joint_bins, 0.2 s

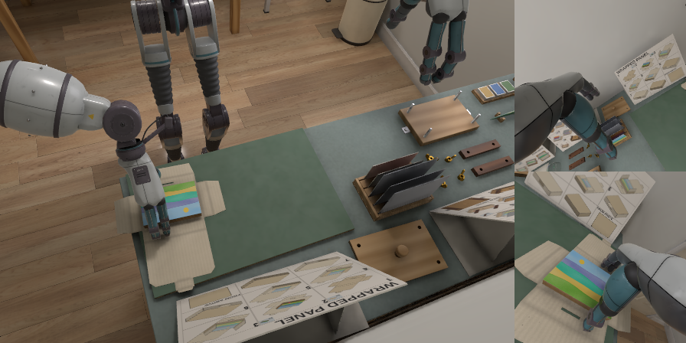R joints 91 56 -110 123 21 -63 91, 583 -187 31, 3 -1 -100, 100 2 3, 119, tips 22 -15 151, 30 130 153, 4 131 155. L joints 74 56 -21 121 64 -109 39, 611 336 483, 0 0 -100, -100 0 0, 119, tips 21 14 152, 30 -130 154, 6 -130 154. Torso joints 524. Base. Camera 1029 -133 940, -46 22 -86, 30 95 8

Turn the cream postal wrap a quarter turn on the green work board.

131 129 126 126 130 141 114 255 128 128 128 128 128 128 128 128 128 128 128 128 128 128 128 128 255 128 128 128 128 128 128 128 128 128 128 128 128 128
